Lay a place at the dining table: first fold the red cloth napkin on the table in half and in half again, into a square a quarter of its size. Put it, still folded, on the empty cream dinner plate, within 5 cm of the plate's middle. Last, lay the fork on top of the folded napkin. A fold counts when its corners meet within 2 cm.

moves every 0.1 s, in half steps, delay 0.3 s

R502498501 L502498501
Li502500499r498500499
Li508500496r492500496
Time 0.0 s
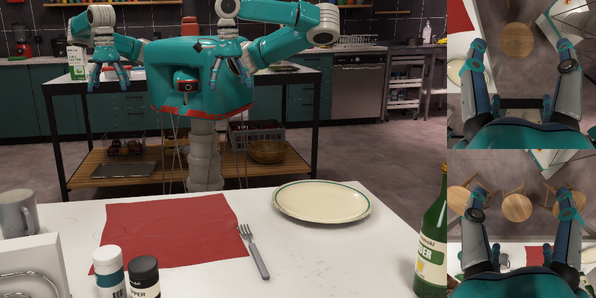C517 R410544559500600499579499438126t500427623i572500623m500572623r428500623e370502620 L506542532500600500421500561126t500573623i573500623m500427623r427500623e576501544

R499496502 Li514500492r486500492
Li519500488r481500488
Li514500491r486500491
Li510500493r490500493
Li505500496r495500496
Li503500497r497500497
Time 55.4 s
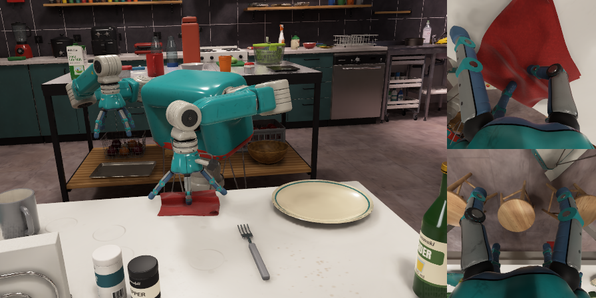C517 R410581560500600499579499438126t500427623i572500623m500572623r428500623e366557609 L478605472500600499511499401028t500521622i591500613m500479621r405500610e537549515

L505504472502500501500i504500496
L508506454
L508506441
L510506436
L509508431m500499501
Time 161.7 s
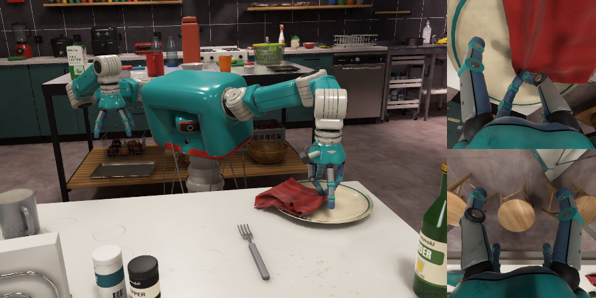C517 R410581560500600499579499438126t500427623i572500623m500572623r428500623e366558609 L565598461500600500400500504000t500506624i575500622m500495622r417500619e569547533

L537500498
L528500499
L517498500
hold
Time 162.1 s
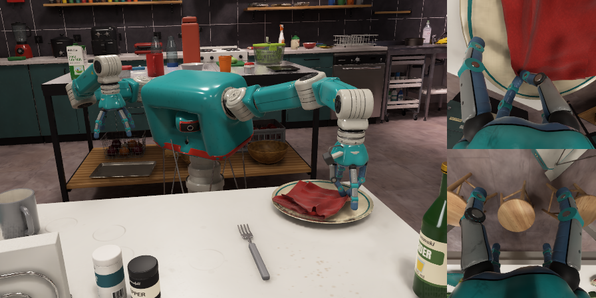C517 R410581559500600499579499438126t500427623i572500623m500572623r428500623e366558609 L576598460500600500400500505000t500506624i575500622m500495622r417500619e569548533

hold
hold
hold
hold
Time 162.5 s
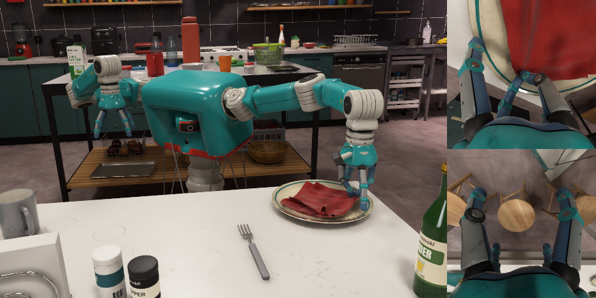C517 R410581560500600499579499438126t500427623i572500623m500572623r428500623e366558609 L580599460500600499400500505000t500506624i575500622m500495622r417500619e568549532

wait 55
L499498502502500501500
L496500501
L492504499
L491504501
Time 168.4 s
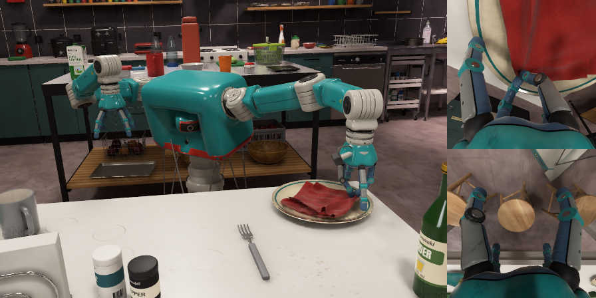C517 R410581559500600499579499438126t500427623i572500623m500572623r428500623e366558609 L580599460501600499400501505000t500506624i575500622m500495622r417500619e568549532

L491502501
L491502501499502502500
L490502503
L492502504500500500500
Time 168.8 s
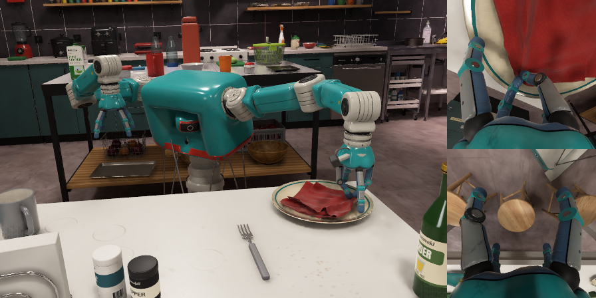C517 R410581559500600499579500438126t500427623i572500623m500572623r428500623e366558609 L578600460500600500400500505000t500506624i575500622m500495622r417500619e568549531

L490502503
L491502501
L493502502t500483489m500519487
Lt500488493m500512493r499500499
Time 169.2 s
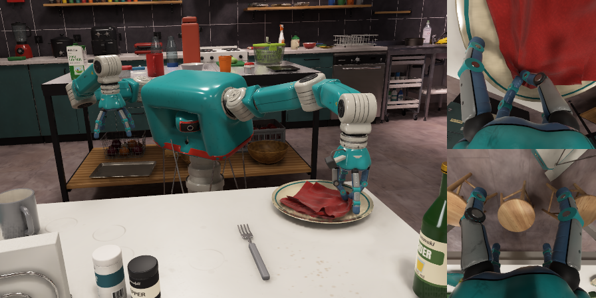C517 R410581560500600499579499438126t500427623i572500623m500572623r428500623e366558609 L576601460500600500400500506000t500506624i575500622m500495622r417500619e569549532

Lt500489494m500511494
Lr498500499
Lt500487492m500514491
Li501500500m500514492r498500499
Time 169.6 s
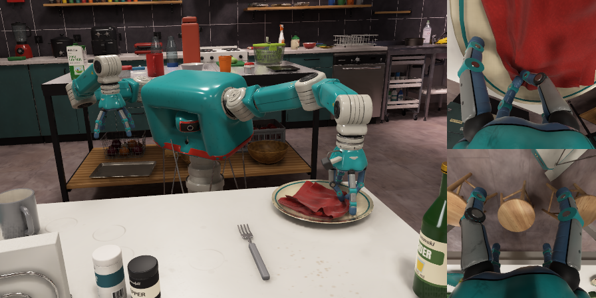C517 R410581560500600499579499438126t500427623i572500623m500572623r428500623e366558609 L574601460500600500400500506000t500506624i575500622m500495623r418500619e569548533

L497498501t500497496i507500497m500503496r495500496
L493500502t500512499i509500495m500488500r489500491
L493500502t500520499i516500489m500479501r491500493
L493500502t500520500i514500490m500479502
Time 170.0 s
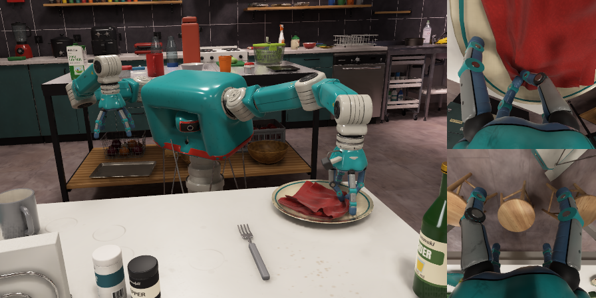C517 R410581560500600499579499438126t500427623i572500623m500572623r428500623e366558609 L574601460500600500400500506000t500506624i576500622m500495622r417500619e569548533

L493498502t500511500i511500492r495500496
L493494502i506500495m500494500
L496480501m500498500
L496466501
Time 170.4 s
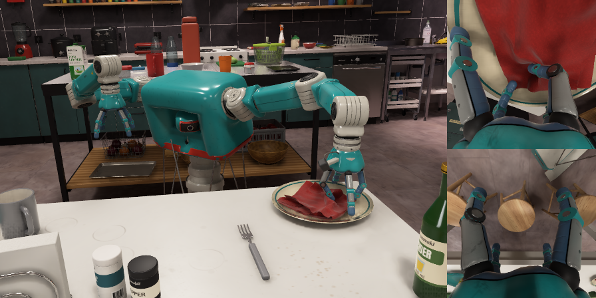C517 R410581559500600499579500438126t500427623i572500623m500572623r428500623e366558609 L572602460500600500400500506035t500525623i592500612m500477623r411500615e569548533

L495450502i503500498r497500497
L492438504
L490432503i502500498r497500498
L490440503r496500497
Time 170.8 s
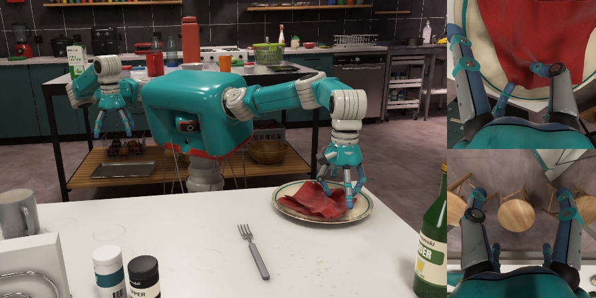C517 R410581559500600499579500438126t500427623i572500623m500572623r428500623e366558609 L571597460500600500400500506040t500527623i594500611m500474623r410500614e569548533

L493466502
Lr496500497
Lr496500497
hold
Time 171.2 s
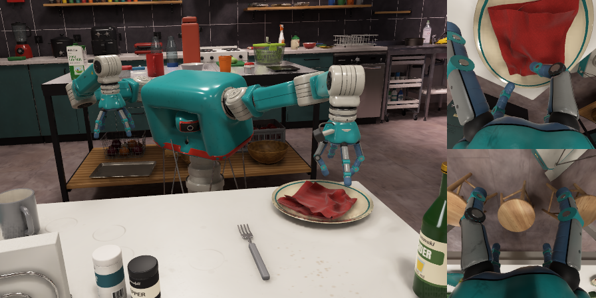C517 R410581559500600499579500438126t500427623i572500623m500572623r428500623e366558609 L569584461500600500400500506040t500527623i596500608m500474623r408500612e567546532

L492498504500498500500
L468496506500492500500
L446494509500488500500
L440494509500486500500
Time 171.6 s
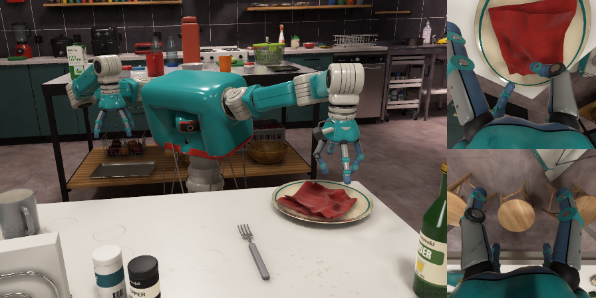C517 R410581559500600499579500438126t500427623i572500623m500572623r428500623e366558609 L568584461500600500400500506040t500527623i596500608m500474623r405500609e567546531

L444496508500486500500
L451496508500488500500
L457496508500490500500
L466496505500492500500
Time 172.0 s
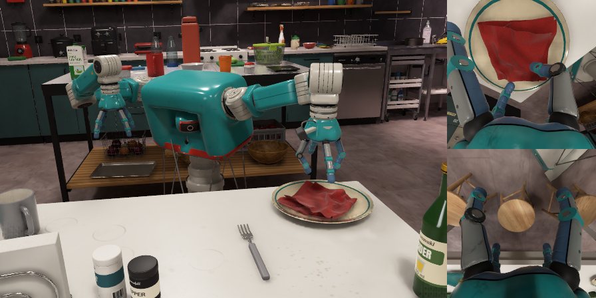C517 R410581559500600499579500438126t500427623i572500623m500572623r428500623e366558609 L557584462500600500400500496040t500527623i596500608m500474623r404500608e567545532

L477496505500494500500
L489496502
hold
hold
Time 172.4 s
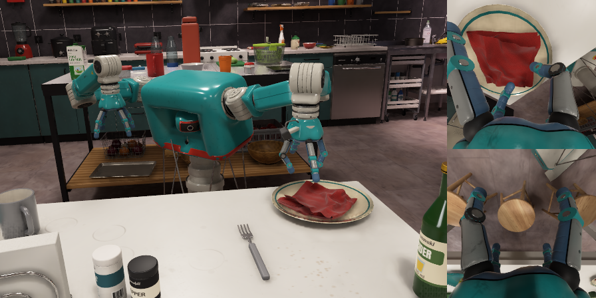C517 R410581559500600499579500438126t500427623i572500623m500572623r428500623e366558609 L548584463500600500401500489040t500527623i596500608m500474623r404500608e567545532

L537516498500506500500t500502500m500498500
L570532495500512500500t500510500m500489500
L575534492500514500500t500518500m500481500
L560530493500512500500t500524500m500475500
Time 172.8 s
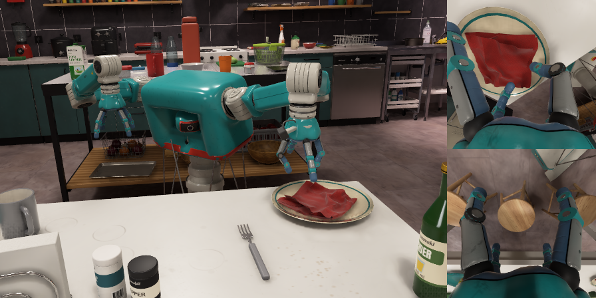C517 R410581559500600499579499438126t500427623i572500623m500572623r428500623e366558609 L548584463500600500401500489040t500527623i596500608m500474623r404500608e567545531

L542528496500508500500t500521500m500478500
L528530499499504497500
L513530500
L504524501500502500500
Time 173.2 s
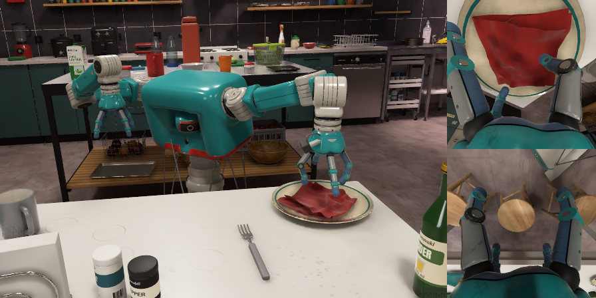C517 R410581559500600499579499438126t500427623i572500623m500572623r428500623e366558609 L563592462501600501400501498082t500548624i596500608m500453624r404500608e569546533

L500512500
Lm500499500
hold
hold
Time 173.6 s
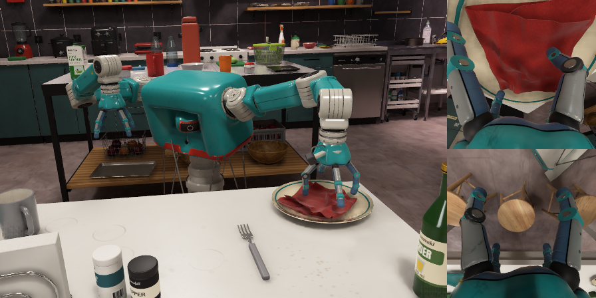C517 R410581559500600499579499438126t500427623i572500623m500572623r428500623e366558609 L565598462501600501400501501100t500557623i596500608m500443623r404500608e569547534

L499498502
L497502501
L496508501
L496510501
L497510501
L499508502
